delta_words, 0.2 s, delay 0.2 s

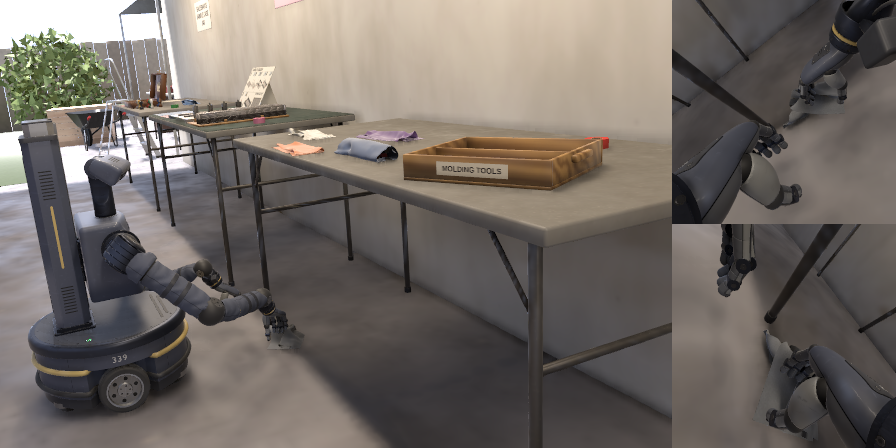R -336 1037 2375, -4 100 2, 29 0 96, 56, tips 15 12 125, 21 82 126, 4 83 125, -12 83 122, -28 85 109. L -496 967 2445, -4 99 -12, -90 -9 -42, 56, tips 15 -12 124, 21 -83 126, 4 -83 126, -13 -83 121, -27 -84 110. Base. Camera 1086, -2 25 97, 100 8 0

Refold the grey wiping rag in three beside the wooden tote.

R right 2 down 2 away 2 ccw 1 open 1t500500500i500500500m500500500r500501500 L right 0 open 1t500500500i500500500m500501500r500500500 B500500500
